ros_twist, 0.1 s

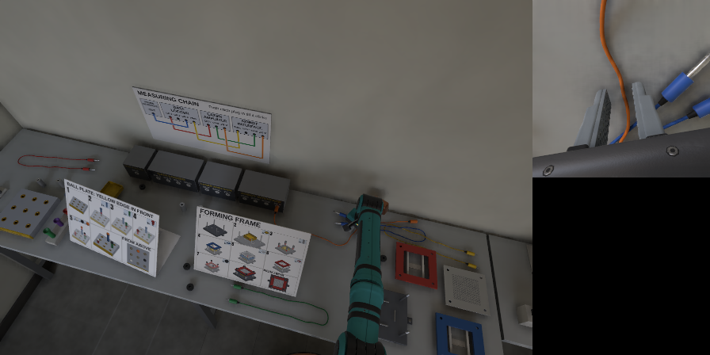R 702 -222 21, 0 0 -100, 74 67 0, 25. Base. Camera 136 198 1268, 57 -3 -82, -4 -100 1

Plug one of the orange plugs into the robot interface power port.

twist: {linear: {x: 0.002, y: 0.004, z: -0.005}, angular: {x: 0.00, y: 0.00, z: 0.00}}
gripper: {position: 0.025}
cmd_vel: {linear: {x: 0.000, y: 0.000}, angular: {z: 0.00}}
